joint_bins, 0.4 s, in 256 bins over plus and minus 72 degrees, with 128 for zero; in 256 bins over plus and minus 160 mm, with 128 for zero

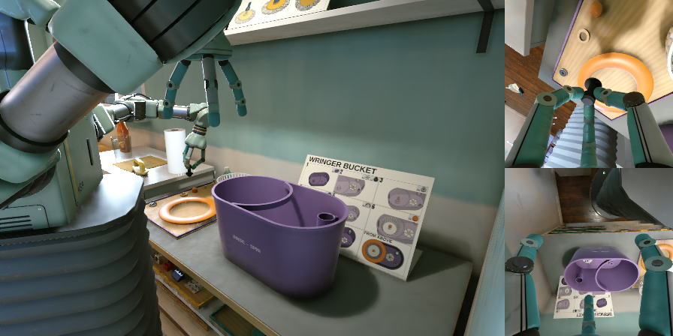R joints 124 31 -77 105 -106 141 120, 361 -127 1280, 0 0 -100, 0 100 0, 142, tips 0 -82 147, 71 41 147, -71 41 147. L joints 110 79 -118 84 -128 128 -35, 337 578 981, -34 -3 -94, 94 11 -34, 18, tips 0 17 145, 15 -8 145, -15 -8 145. Torso joints 394. Base. Camera 309 -641 1332, 24 93 -29, 97 -25 -1

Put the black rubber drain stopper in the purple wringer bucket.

128 128 128 128 128 128 128 255 128 128 128 128 128 128 128 128 128 125 118 141 139 138 132 163 5 128 128 128 128 128 128 128 128 128 128 128 128 128
